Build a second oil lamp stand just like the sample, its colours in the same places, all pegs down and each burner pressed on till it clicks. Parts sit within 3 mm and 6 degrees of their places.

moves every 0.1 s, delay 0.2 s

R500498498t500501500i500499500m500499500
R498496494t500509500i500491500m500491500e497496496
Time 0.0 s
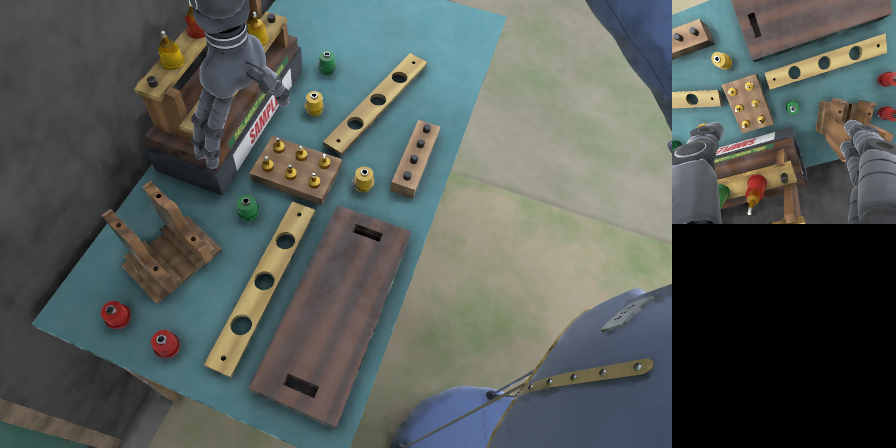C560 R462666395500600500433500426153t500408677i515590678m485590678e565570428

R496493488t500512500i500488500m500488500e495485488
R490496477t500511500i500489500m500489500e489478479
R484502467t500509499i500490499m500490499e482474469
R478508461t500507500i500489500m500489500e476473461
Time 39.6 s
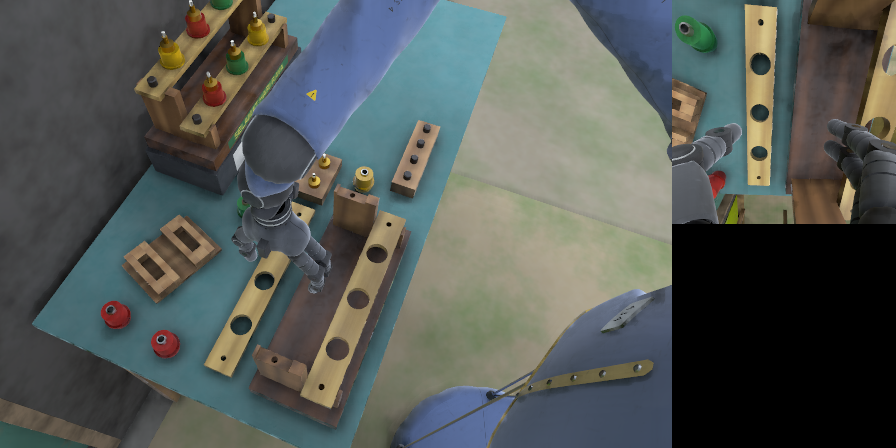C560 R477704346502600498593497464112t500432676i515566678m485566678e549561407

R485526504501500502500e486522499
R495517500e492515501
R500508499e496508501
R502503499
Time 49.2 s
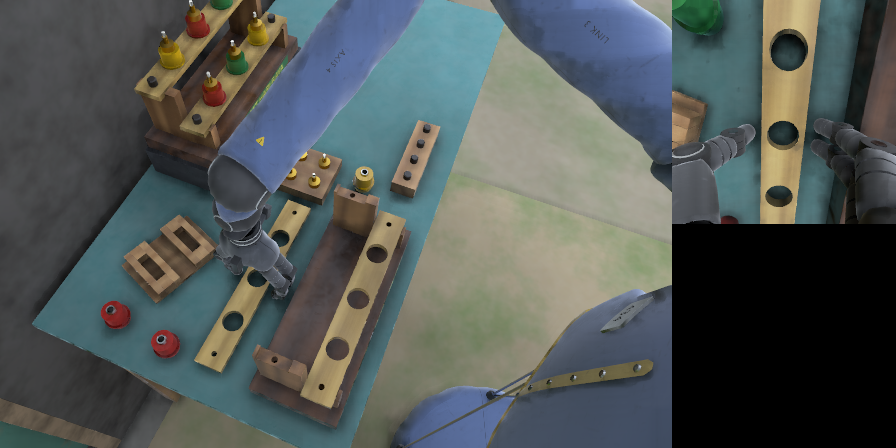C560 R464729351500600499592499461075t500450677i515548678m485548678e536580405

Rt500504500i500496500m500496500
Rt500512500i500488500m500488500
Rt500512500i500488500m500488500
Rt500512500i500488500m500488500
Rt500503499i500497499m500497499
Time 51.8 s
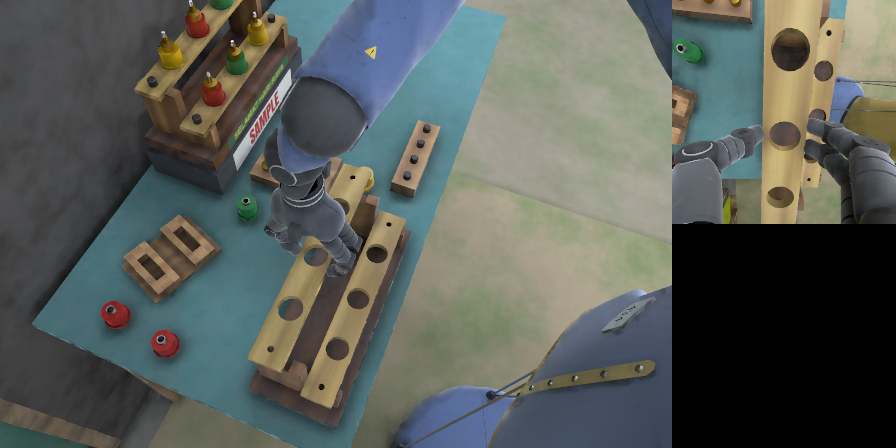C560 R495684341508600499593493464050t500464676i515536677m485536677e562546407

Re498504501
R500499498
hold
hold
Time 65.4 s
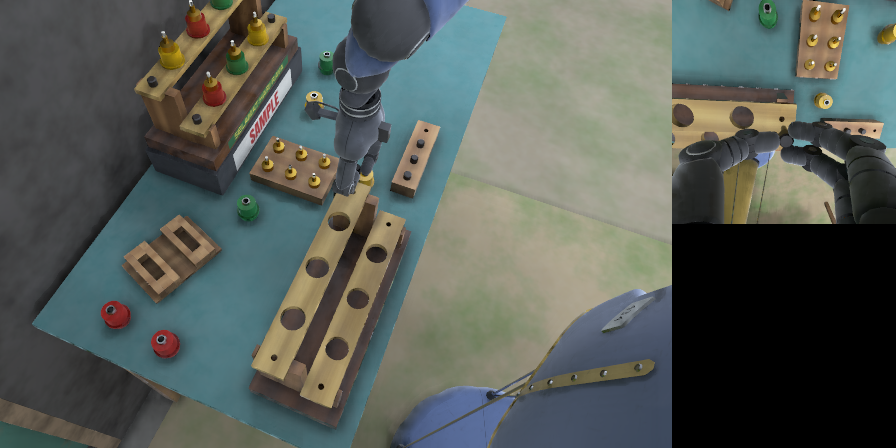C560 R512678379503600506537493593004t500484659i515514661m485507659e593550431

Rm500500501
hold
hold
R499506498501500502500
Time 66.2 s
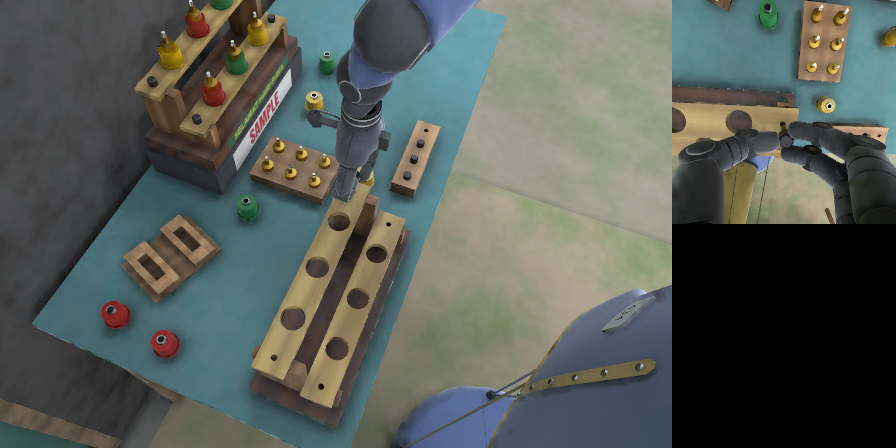C560 R511683379500600507536493593005t500484659i515514660m485507660e591552432

R500504498
R500504498
R500503499m500499499
R500501499
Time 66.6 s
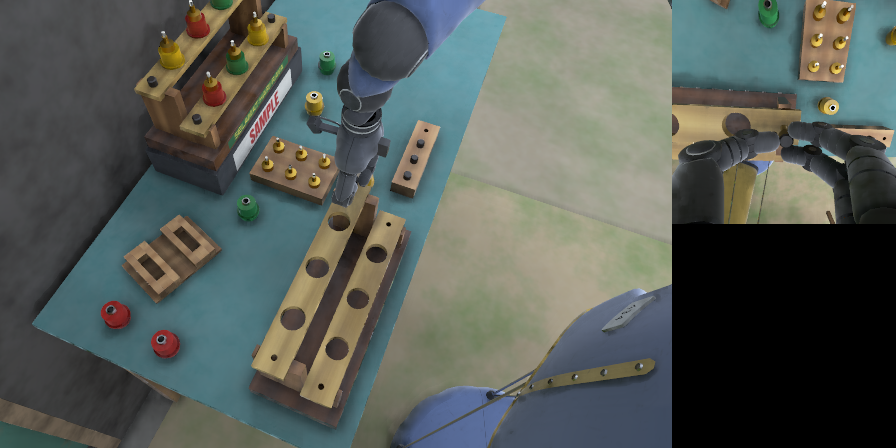C560 R511686379500600507537494593005t500484659i515514660m485507660e590554433

hold
hold
R500502498
R500505498
R500508499
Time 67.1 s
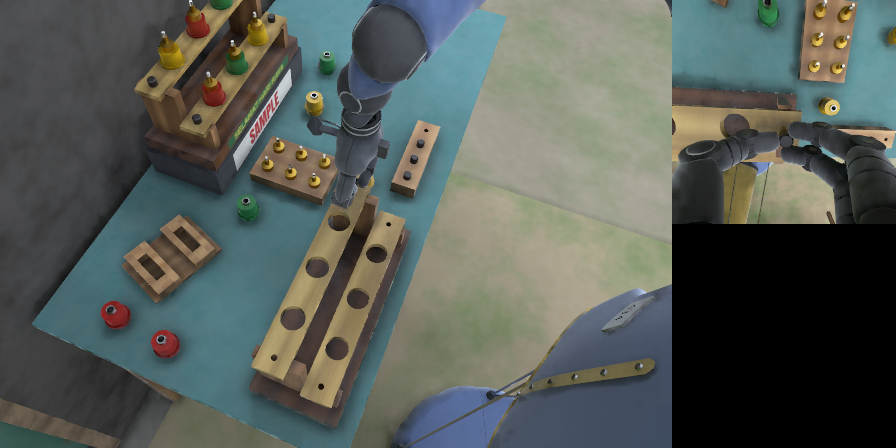C560 R511687379499600507537494593005t500484659i515514660m485507659e590555433

R501509499e496506502
R501507498
R500503498
hold
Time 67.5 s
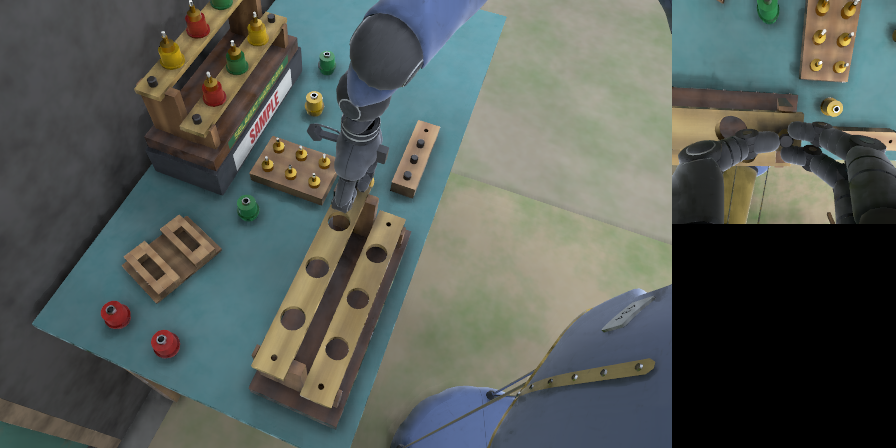C560 R511691379500600507537494593005t500484659i515514660m485507659e588557434

hold
hold
Rt500501500i500498499
Rt500499500i500499500
Rt500498500i500502500m500502500
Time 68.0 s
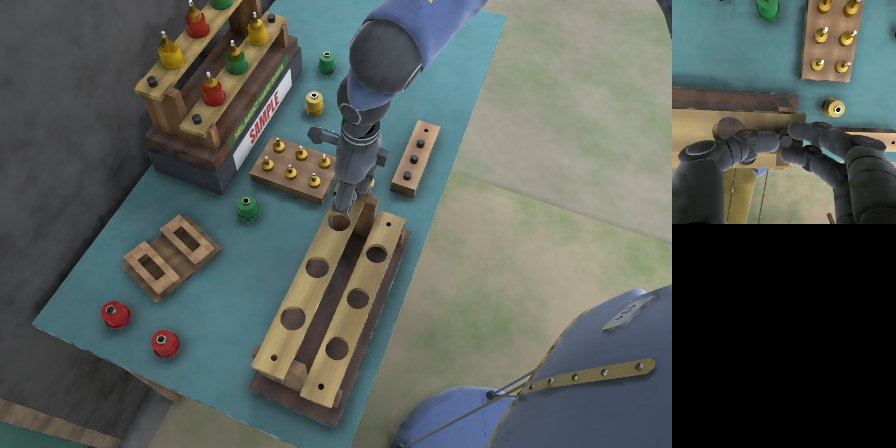C560 R511692379499600507537494593005t500484659i515514660m485507659e587558434

Rt500497500i500503500m500503500
Rt500496500i500504500m500505500
Rt500493500i500508500m500513500
Rm500514501
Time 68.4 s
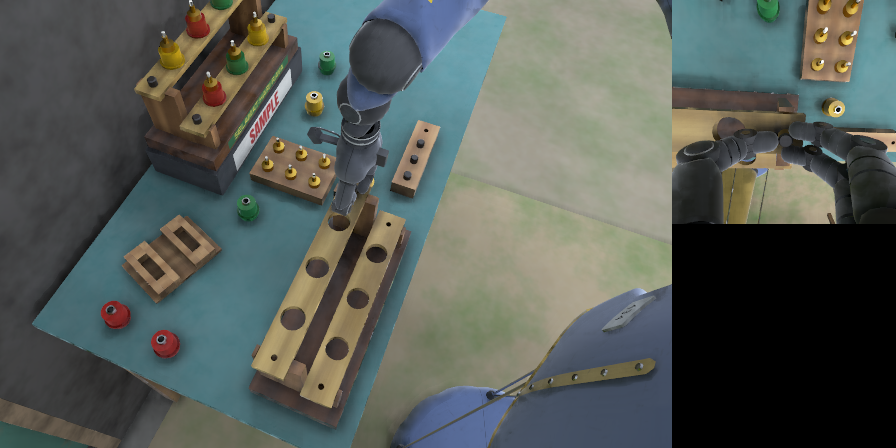C560 R511692379499600507537494593008t500481659i515515661m485508659e587558434

hold
Rt500499500
Ri500501499
hold
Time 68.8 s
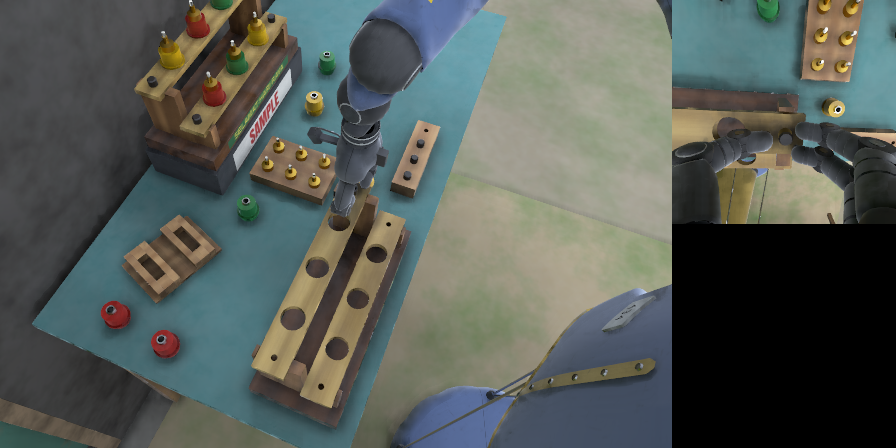C560 R511692379499600507537494593025t500475659i515523661m485521660e587558434

hold
R500494499
R500487499
R500475498
R500462498
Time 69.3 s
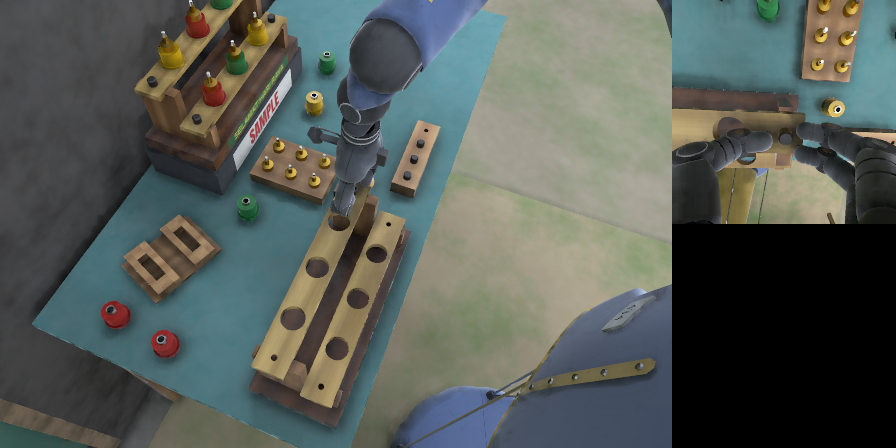C560 R511691379499600507537494593026t500475659i515523660m485523660e588557434

R500465498e514482493
R500483498
hold
R499499499
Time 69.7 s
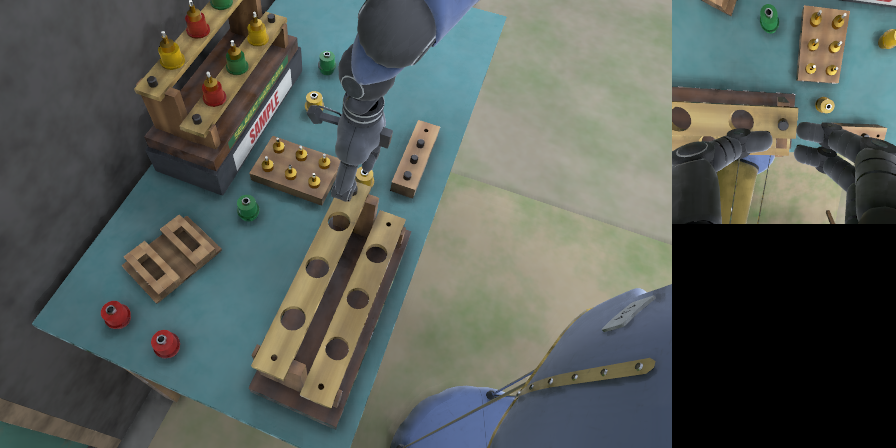C560 R511679379499600507537494593026t500475659i515523660m485523660e593550431

hold
R501497498
R501494498e500498502
R500490498e500494502
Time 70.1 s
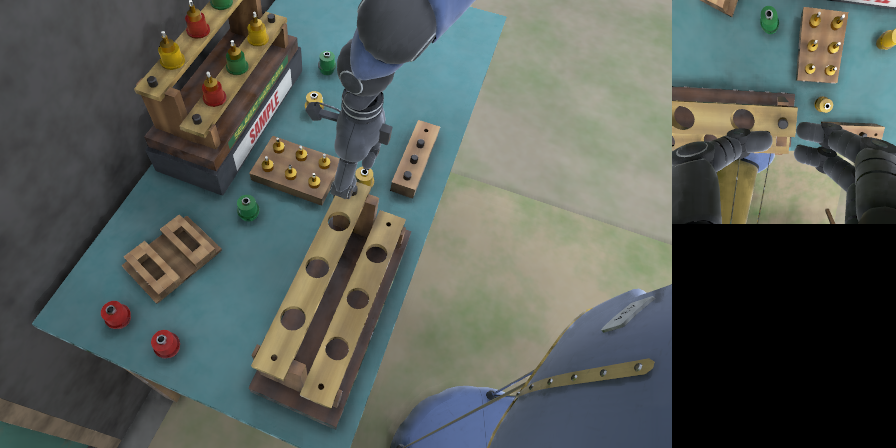C560 R511678379499600507536494593026t500475659i515523660m485523660e593550431

R500486498e499489502
R500482499e500485502
R500477499e501482502
R500473498e502480501
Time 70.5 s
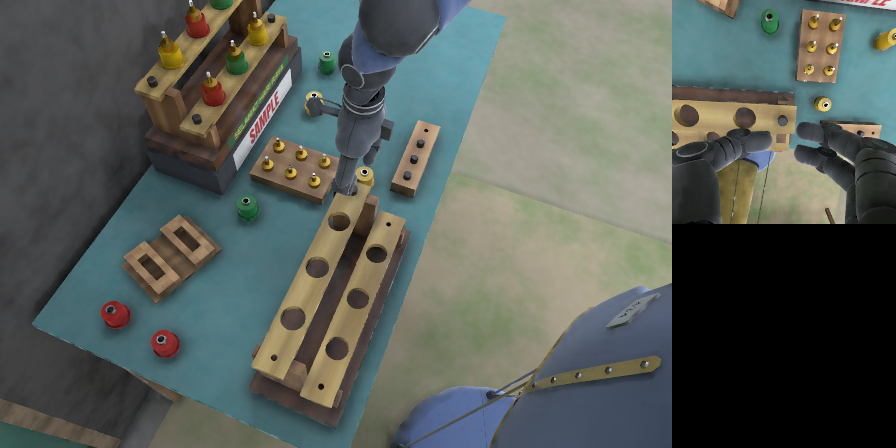C560 R511675379499600507537494593026t500475659i515523660m485523660e593546431

R500473498e502480501
R500477499e501482502
R500479499e500483502
R500479498e500482502
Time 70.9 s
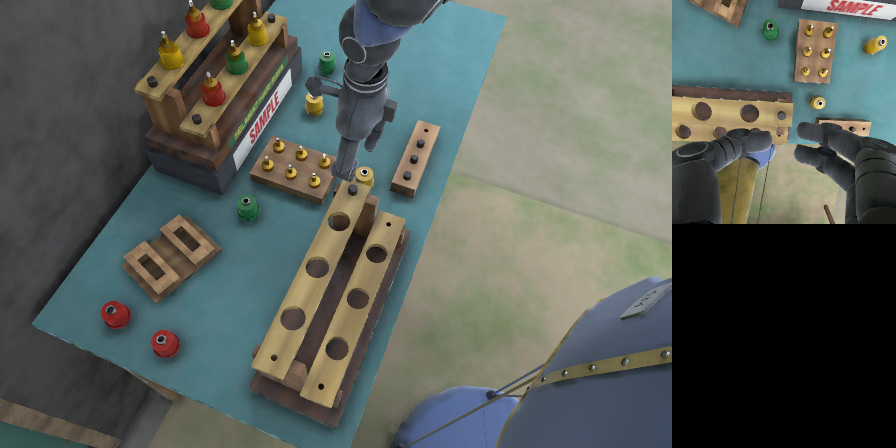C560 R511664379499600507536494593026t500475659i515523660m485523660e594536430

R500478498e500482502
R500477498e500482502
R500476498e501481502
R500478498e500482502
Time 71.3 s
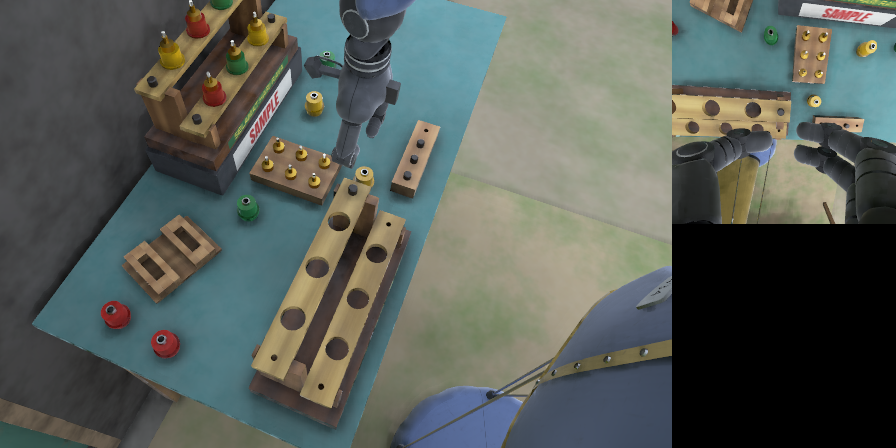C560 R511655379499600507536494593026t500475659i515523660m485523660e594527431

R500478499e500481502
R500477499e500481502
R500476498e501480502
R501478498e500482502
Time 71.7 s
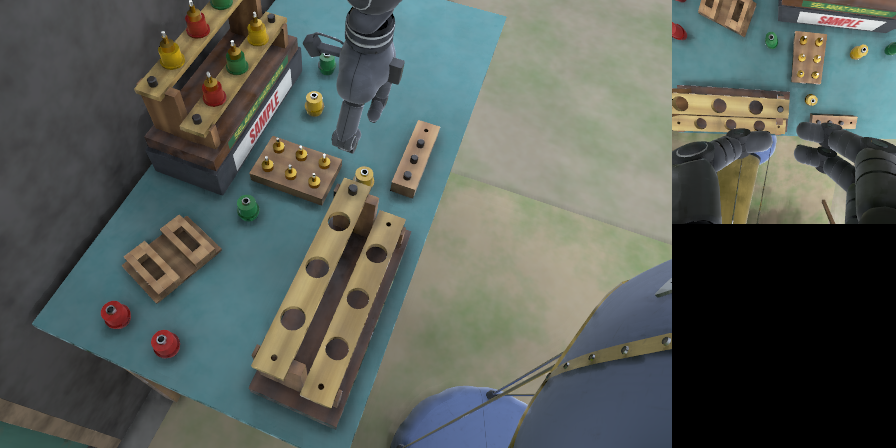C560 R511646379499600507536494593026t500475659i515523660m485523660e594518431

R500478498e500481502
R500477498e500481502
R500477498e501481502
R500477498e501482502
